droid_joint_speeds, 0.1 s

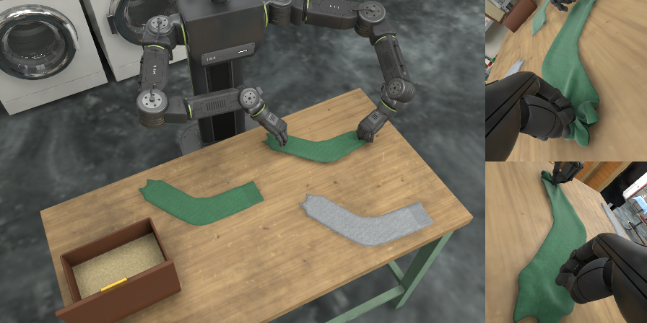R joints 84 23 -96 116 -131 58 -124, 439 76 30, 4 5 -100, 66 75 7, 0, tips 12 49 95, 17 38 98, 4 40 95, -11 65 102, -23 67 92. L joints 87 67 -100 76 131 -65 -79, 519 361 15, 1 -3 -100, -25 97 -3, 0, tips 17 -47 99, 18 -53 107, 4 -33 99, -10 -38 102, -23 -40 92. Torso joints 605. Base. Camera 1398 -311 1309, -57 15 -81, 30 95 -3

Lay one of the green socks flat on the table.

[0.00, 0.00, 0.00, 0.00, 0.00, 0.00, 0.00, 0.41, 0.000, 0.000, 0.000, 0.000, 0.000, 0.000, 0.009, -0.015, -0.008, 0.000, 0.009, 0.001, 0.000, 0.000, 0.000, 0.00, 0.00, 0.00, 0.00, 0.00, 0.00, 0.00, 0.99, 0.000, 0.000, 0.000, 0.000, 0.000, 0.000, 0.000, 0.000, 0.000, 0.000, 0.000, 0.000, 0.000, 0.000, 0.000, 0.000, 0.000, 0.000, 0.00]
